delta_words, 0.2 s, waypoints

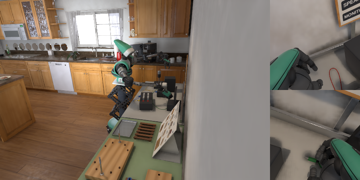R 360 863 1797, 11 94 32, 93 1 -36, 13, tips 17 27 106, 18 67 108, 7 44 74, -10 41 66, -22 39 60. L 432 632 2296, -3 98 -21, -99 0 14, 13, tips 15 -27 124, 15 -66 126, 6 -43 74, -10 -40 66, -21 -39 60. Base. Camera 899, -1 38 92, 100 3 0

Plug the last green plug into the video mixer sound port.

R down 4 away 1 tipaway 0t500500500i500500500m500500500r500500500l500500500 L near 1 tipaway 0 close 1t500499500i500500500m500500499r500500500l500500500 B500500500
